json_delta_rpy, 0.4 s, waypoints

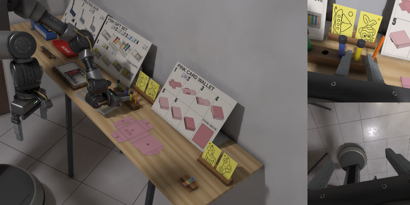R 578 -257 431, 0 0 -100, 0 -100 0, 110. L 566 499 70, 45 86 -26, 89 -46 0, 30. Base. Camera 1199 -946 1226, -25 76 -60, 91 39 11

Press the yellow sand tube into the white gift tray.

{"right": {"position": {"x": 0.0, "y": 0.0, "z": -0.1}}, "left": {"position": {"x": 14.8, "y": 27.1, "z": -9.4}, "rotation": {"roll": -0.1, "pitch": 0.1, "yaw": 0.0}}}
